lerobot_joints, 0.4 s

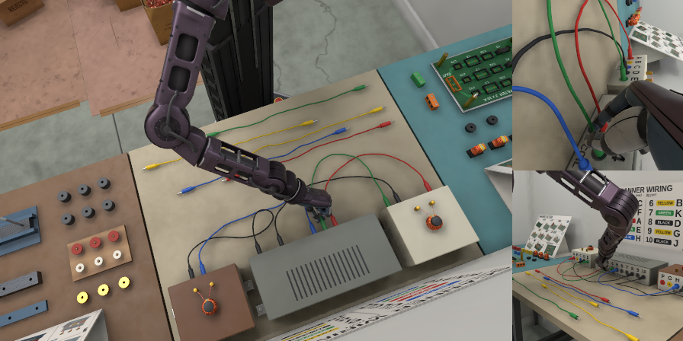R joints 19 56 -56 89 29 -12 -24, 482 -272 38, 55 -28 -79, 45 89 0, 0, tips 12 33 105, 14 47 106, 5 37 57, -8 35 50, -18 34 46. Torso joints 791. Base. Camera 544 -514 965, -28 23 -93, 72 69 -5
{"j1.pos": 19.0, "j2.pos": 56.1, "j3.pos": -55.7, "j4.pos": 89.2, "j5.pos": 28.6, "j6.pos": -12.5, "j7.pos": -23.7, "grip.pos": 0, "thumb_x.pos": 12.1, "thumb_y.pos": 33.2, "thumb_z.pos": 105.1, "index_x.pos": 14.2, "index_y.pos": 47.0, "index_z.pos": 105.7, "middle_x.pos": 5.3, "middle_y.pos": 36.5, "middle_z.pos": 56.9, "ring_x.pos": -8.2, "ring_y.pos": 34.7, "ring_z.pos": 50.3, "little_x.pos": -17.7, "little_y.pos": 33.8, "little_z.pos": 45.8, "t1.pos": 791.2, "forward.pos": 0.0, "left.pos": 0.0, "turn_left.pos": 0.0}

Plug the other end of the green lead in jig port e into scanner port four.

{"j1.pos": 19.0, "j2.pos": 56.1, "j3.pos": -55.7, "j4.pos": 89.3, "j5.pos": 28.6, "j6.pos": -12.5, "j7.pos": -23.6, "grip.pos": 9, "thumb_x.pos": 12.3, "thumb_y.pos": 24.8, "thumb_z.pos": 104.5, "index_x.pos": 13.2, "index_y.pos": 53.0, "index_z.pos": 105.7, "middle_x.pos": 5.3, "middle_y.pos": 36.5, "middle_z.pos": 61.9, "ring_x.pos": -8.2, "ring_y.pos": 34.6, "ring_z.pos": 54.5, "little_x.pos": -17.8, "little_y.pos": 32.8, "little_z.pos": 48.5, "t1.pos": 791.2, "forward.pos": 0.0, "left.pos": 0.0, "turn_left.pos": 0.0}
